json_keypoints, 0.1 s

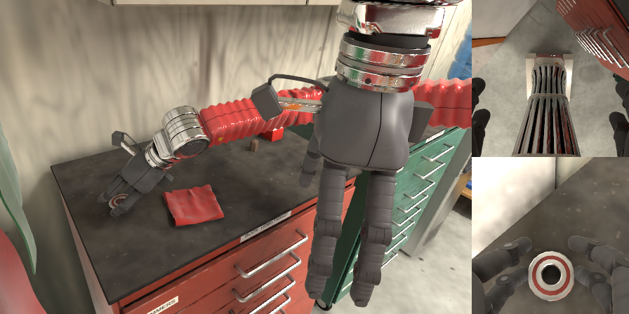R 771 -239 44, 66 0 -75, 0 -100 0, 35, tips 19 -26 147, 18 26 147, -18 32 148, -18 -31 148. L 400 -5 266, 0 0 -100, 0 -100 0, 126, tips 18 74 147, 18 -74 147, -18 -74 147, -18 74 147. Camera 477 235 479, 8 -84 -53, -99 -14 7
{"right": {"points": [691.5, -238.8, 133.8, 771.2, -211.3, 44.0, 771.2, -266.8, 44.2], "thumb": [18.5, -25.6, 146.6], "index": [18.4, 25.9, 147.0], "middle": [-18.4, 31.8, 147.8], "ring": [-18.4, -31.2, 147.9]}, "left": {"points": [400.0, -5.2, 385.9, 399.8, -78.3, 265.9, 399.7, 67.8, 265.9], "thumb": [18.4, 74.0, 146.6], "index": [18.4, -74.1, 146.5], "middle": [-18.4, -74.1, 146.5], "ring": [-18.4, 74.1, 146.5]}}

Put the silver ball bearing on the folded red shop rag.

{"right": {"points": [691.4, -238.6, 155.0, 771.2, -211.0, 65.3, 771.3, -266.9, 65.5], "thumb": [18.5, -25.5, 146.8], "index": [18.4, 26.4, 147.2], "middle": [-18.4, 19.8, 145.8], "ring": [-18.4, -19.5, 145.9]}, "left": {"points": [399.2, -5.2, 386.1, 399.1, -78.3, 266.2, 399.1, 67.8, 266.1]}}
